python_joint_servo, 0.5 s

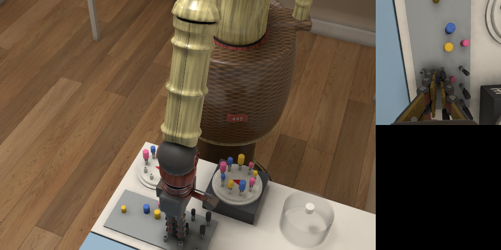R joints 19 31 37 89 1 23 95, 546 -174 26, 0 0 -100, -91 42 0, 6. Torso joints 282. Camera 1174 -181 1058, -69 3 -73, 3 100 1
arm.servo_j([0.330, 0.541, 0.643, 1.555, 0.014, 0.394, 1.666])
arm.gripper.move(0.006)
torso.move(0.282)

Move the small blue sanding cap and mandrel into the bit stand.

arm.servo_j([0.313, 0.433, 0.616, 1.618, 0.009, 0.468, 1.688])
arm.gripper.move(0.000)
